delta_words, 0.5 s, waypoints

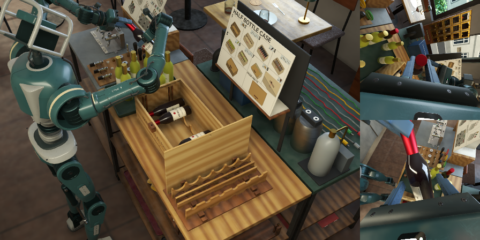R -167 1057 1568, -45 74 49, 57 -18 80, 82. L -252 1004 1610, 80 45 40, 57 -77 -28, 26. Base. Camera 1483, 0 72 70, 100 0 0

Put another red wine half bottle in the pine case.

R left 9 down 13 away 8 tipaway 0 close 35 L left 1 up 2 near 1 tipright 1 close 10 B500500500
